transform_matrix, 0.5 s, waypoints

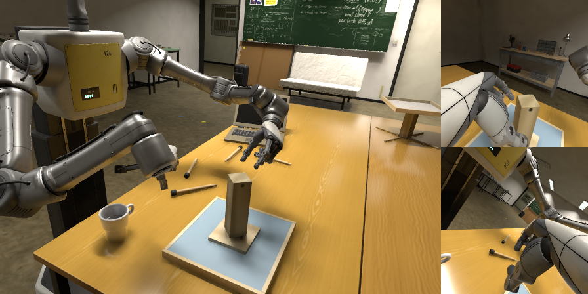R 507 -107 194, -14 36 -92, -50 78 38, 18, tips 16 28 122, 18 76 123, 7 48 77, -11 44 67. L 705 45 243, -32 -62 -72, -78 60 -17, 50, tips 11 -5 134, 16 -94 134, 7 -47 81, -10 -44 72. Base. Camera 997 -680 612, -44 81 -39, 87 50 5
right matrix: -0.852 -0.504 -0.143 0.507 -0.519 0.776 0.358 -0.107 -0.069 0.379 -0.923 0.194; gripper: 0.018; thumb: 0.016 0.028 0.122; index: 0.018 0.076 0.123; middle: 0.007 0.048 0.077; ring: -0.011 0.044 0.067
left matrix: -0.537 -0.780 -0.322 0.705 -0.503 0.602 -0.620 0.045 0.677 -0.171 -0.716 0.243; gripper: 0.050; thumb: 0.011 -0.005 0.134; index: 0.016 -0.094 0.134; middle: 0.007 -0.047 0.081; ring: -0.010 -0.044 0.072
base: 0.000 0.000 0.000

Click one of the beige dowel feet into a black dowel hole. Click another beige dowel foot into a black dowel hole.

right matrix: -0.787 -0.609 -0.103 0.495 -0.608 0.735 0.300 -0.054 -0.107 0.298 -0.949 0.160; gripper: 0.017; thumb: 0.016 0.027 0.122; index: 0.018 0.074 0.124; middle: 0.007 0.047 0.080; ring: -0.011 0.044 0.071
left matrix: -0.311 -0.940 0.139 0.688 -0.710 0.132 -0.692 0.179 0.632 -0.314 -0.708 0.186; gripper: 0.021; thumb: 0.016 -0.025 0.122; index: 0.018 -0.074 0.123
